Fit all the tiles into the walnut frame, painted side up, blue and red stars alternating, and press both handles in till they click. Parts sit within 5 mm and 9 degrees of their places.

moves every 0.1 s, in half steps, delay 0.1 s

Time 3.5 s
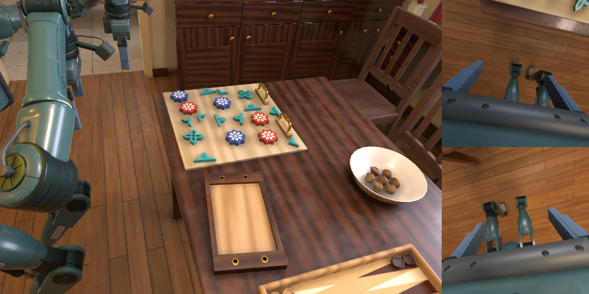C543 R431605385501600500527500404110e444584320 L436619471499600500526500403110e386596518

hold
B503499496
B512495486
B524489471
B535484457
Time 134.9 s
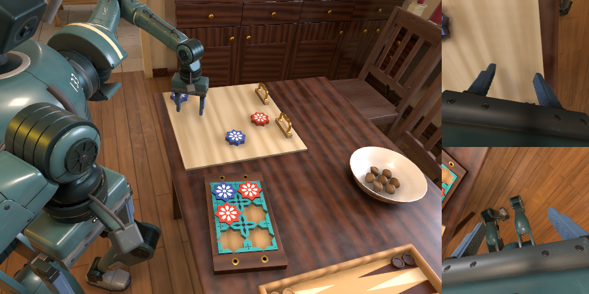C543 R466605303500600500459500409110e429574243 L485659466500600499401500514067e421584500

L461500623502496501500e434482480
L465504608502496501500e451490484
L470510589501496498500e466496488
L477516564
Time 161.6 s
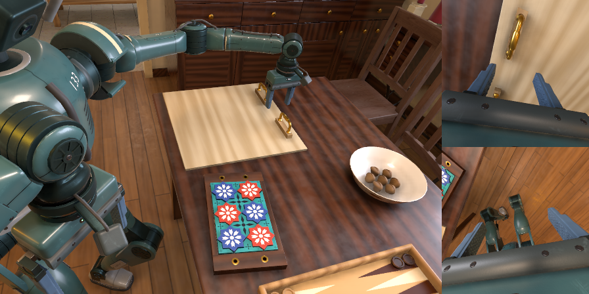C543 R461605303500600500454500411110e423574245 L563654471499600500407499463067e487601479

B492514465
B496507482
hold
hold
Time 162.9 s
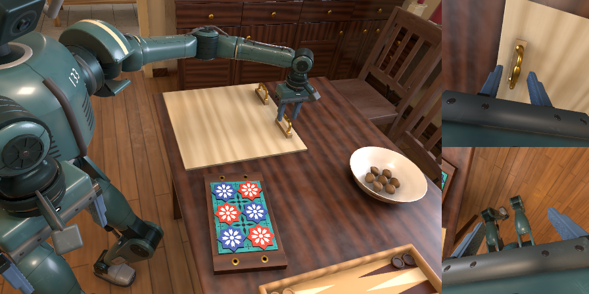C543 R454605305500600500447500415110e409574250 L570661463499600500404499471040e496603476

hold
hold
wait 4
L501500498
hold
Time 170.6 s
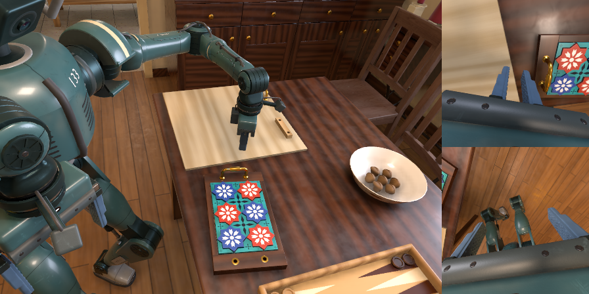C543 R454605304500600500447500415110e409574250 L530654422500600500485500401022e488602485

L537500630503548500500
L536500628501548498500
L536500628500548500500
L536500628500546500500
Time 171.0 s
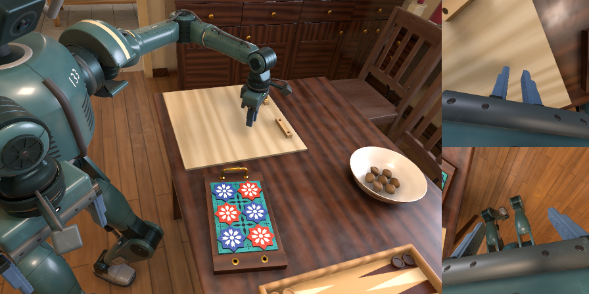C543 R454605304500600500447500415110e409574250 L538654450500600500452500412022e477598494

L536500628501546498500
L536500628501548498500
L537500630501548498500
L539500628503548500500
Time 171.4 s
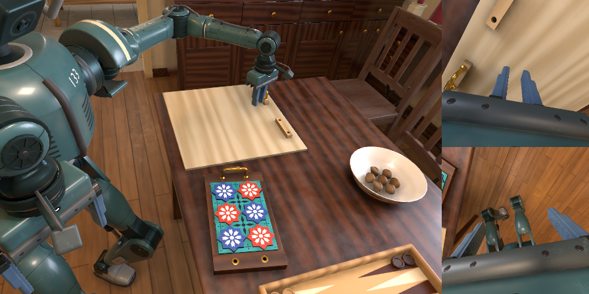C543 R454605304501600500447500415110e409574250 L546654477500600499425499434022e473597496

L535500620503544500500e531504484
L530500603501538498500
L525500578501530498500
L516502551503522500500
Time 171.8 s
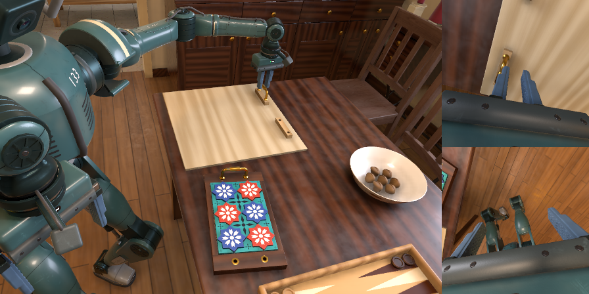C543 R454604305501600500447500415110e409574250 L553654503500600499408499461022e478598493

L510500526503512500500
hold
L503500500
hold
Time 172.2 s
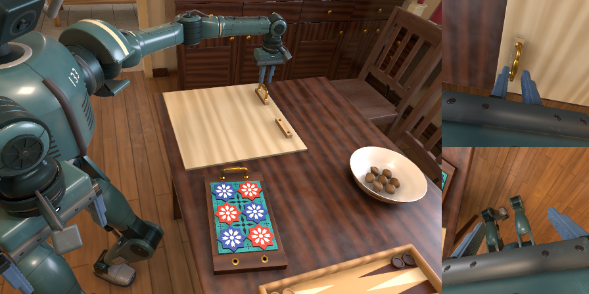C543 R454605304500600500447500415110e409574250 L555654511500600500405500470022e483599490

hold
L500520500
L502538501
L503540500
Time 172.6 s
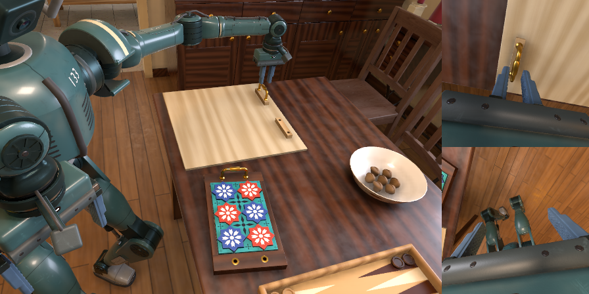C543 R454605304500600500447500415110e409574250 L555655511500600500405500470022e483599490

L501528498
L498514499
hold
L500502500
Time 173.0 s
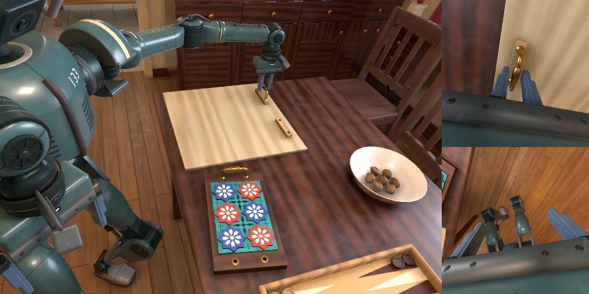C543 R454605304500600500447500415110e409574250 L555662511500600500405500470022e483601489

hold
L500500500
hold
L500500500500500500478
L500500500
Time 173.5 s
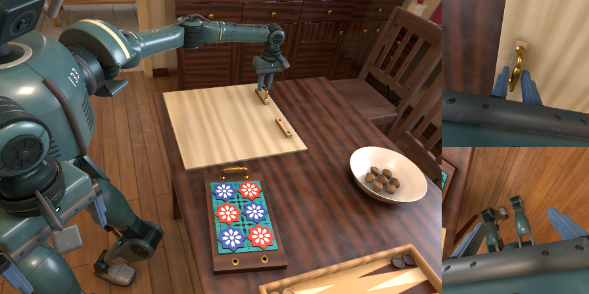C543 R454605304500600500447500415110e409574250 L555662511500600500405500470022e483601489

hold
hold
hold
hold
L500492500
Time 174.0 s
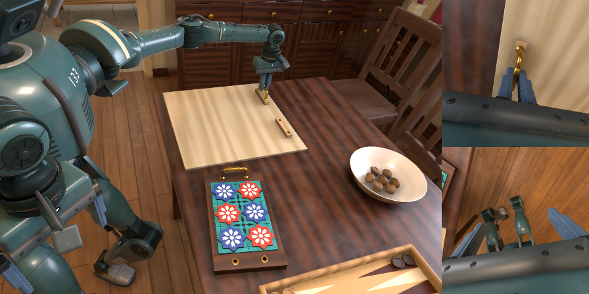C543 R454605304500600500447500415110e409574250 L555662511500600500405500470010e483601489

L500480500
L499468492500498500500
L497462475500494500500
L493466451500488500500
